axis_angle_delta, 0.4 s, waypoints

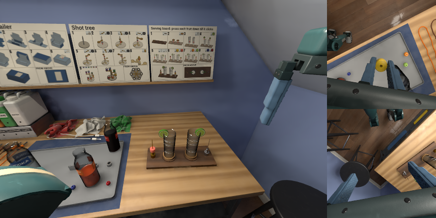R 337 -101 406, 0 0 -100, 0 100 0, 110. L 75 614 216, -23 2 -97, 11 99 0, 24. Base. Head 26 29. Camera 111 39 511, 79 38 -48, 43 -90 0

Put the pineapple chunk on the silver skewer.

right position: 0.0 0.0 0.0
left position: 7.1 -13.1 0.1; rotation: -0.08 -0.12 -0.99 17.9; gripper: 1.4
